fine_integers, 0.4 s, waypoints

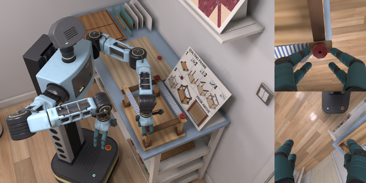R 360 -251 1137, 0 0 -100, 0 100 0, 112, tips 19 -66 131, 19 66 131, -19 66 131, -19 -66 131. L 488 -82 1009, 0 0 -100, 62 -79 0, 42, tips 19 29 131, 19 -29 131, -19 -28 131, -19 28 131. Base. Camera 732 -858 2259, -23 61 -76, 93 36 1
36008,-25147,113719,11,-31392,-34,11170,1860,-6587,13115,1857,6571,13121,-1857,6571,13121,-1857,-6571,13121,48818,-8193,100857,-29671,-10266,-16,4237,1917,2934,13110,1857,-2923,13144,-1857,-2779,13080,-1857,2777,13087,0,0,0

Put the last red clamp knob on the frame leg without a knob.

36006,-25152,113721,12,-31397,-14,11170,1860,-6583,13117,1857,6567,13123,-1857,6567,13123,-1857,-6567,13123,50427,-8845,100817,-21433,-22981,-27,4236,1817,2933,13110,1857,-2922,13146,-1857,-2911,13095,-1857,2877,13107,14,-10,-1
